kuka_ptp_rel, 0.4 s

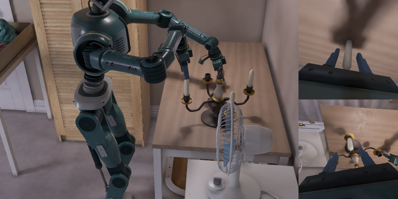R joints 96 38 -86 115 -91 91 -115, 422 -107 1110, 17 3 -99, -21 98 0, 64. L joints 73 34 -93 61 73 -54 30, 636 263 884, 34 -2 -94, 5 100 0, 53. Torso joints 481. Base. Camera 398 -1610 1940, -8 84 -54, 100 7 -3

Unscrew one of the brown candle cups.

R: PTP_REL {A1 0.01, A2 0.03, A3 0.00, A4 0.08, A5 0.00, A6 0.00, A7 0.05}
L: PTP_REL {A1 0.83, A2 0.93, A3 0.20, A4 1.96, A5 -0.25, A6 -1.13, A7 0.85}
L: GRIP(53.9)
